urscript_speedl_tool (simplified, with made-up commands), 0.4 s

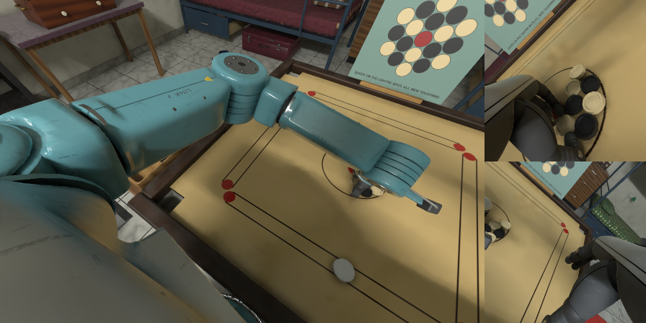R 398 272 50, 0 100 0, 67 0 74, 96, tips 15 -12 123, 21 106 124, 4 106 125. L 292 447 256, 0 100 0, -46 0 -89, 15, tips 17 -24 106, 17 -66 107, 6 -43 72. Camera 1142, 0 81 59, 100 0 0

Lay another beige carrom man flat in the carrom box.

right: speedl(in_tool([0.000, 0.000, 0.000, 0.00, 0.00, 0.00]), a=5)
right: rq_move(0)
right: set_thumb([0.000, 0.000, 0.000])
right: set_index([0.000, 0.000, 0.000])
right: set_middle([0.000, 0.000, 0.000])
left: speedl(in_tool([0.000, 0.001, -0.026, 0.00, 0.00, 0.00]), a=5)
left: rq_move(255)
left: set_thumb([0.000, -0.005, -0.002])
left: set_index([0.002, 0.005, -0.001])
left: set_middle([0.000, 0.000, -0.007])
